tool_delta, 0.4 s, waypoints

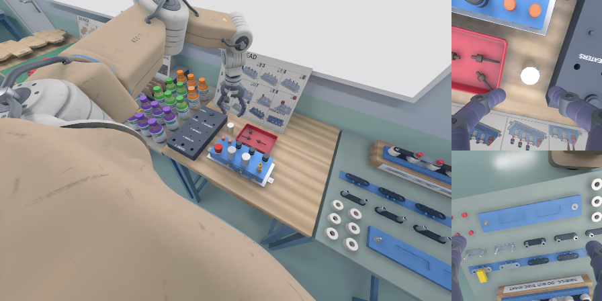R 613 302 -61, 0 100 0, -72 0 70, 126, tips 0 -74 146, 0 74 147. L 25 483 535, 0 100 -1, -96 0 26, 46, tips 0 32 146, 0 -31 147. Base. Head 44 55. Camera 577, 0 82 57, 100 0 0

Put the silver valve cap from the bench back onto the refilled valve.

R500500500 L492506545500499449499t500500500i500500500
